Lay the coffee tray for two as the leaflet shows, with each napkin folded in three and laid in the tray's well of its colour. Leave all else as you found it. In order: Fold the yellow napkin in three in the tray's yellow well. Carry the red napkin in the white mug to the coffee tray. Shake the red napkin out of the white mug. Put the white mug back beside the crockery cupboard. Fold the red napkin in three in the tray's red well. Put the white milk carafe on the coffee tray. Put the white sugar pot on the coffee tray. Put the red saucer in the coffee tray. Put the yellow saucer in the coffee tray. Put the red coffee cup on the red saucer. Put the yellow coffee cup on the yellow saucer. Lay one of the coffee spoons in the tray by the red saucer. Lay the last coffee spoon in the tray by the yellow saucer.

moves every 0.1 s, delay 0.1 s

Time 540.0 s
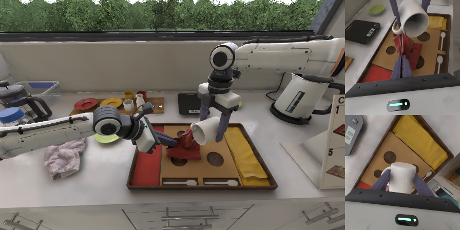C539 R536594338502600493550493414075e591517294 L503605335563570532544501410003e392554280 E497539

R517492511 L482525476
R517495513 L482524477
R518498514 L482523478
R518500515 L480522481
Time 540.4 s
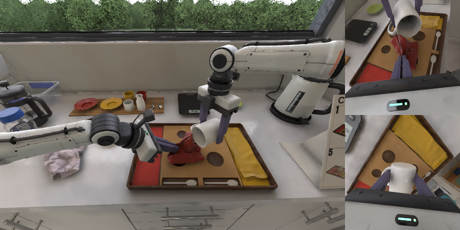C539 R536596337502600492552492415076e591519295 L504605329562571534546502411003e391555279 E497539

R518501516 L478521485
R519502516 L476519489
R520502517 L473518495
R521501517 L471517501
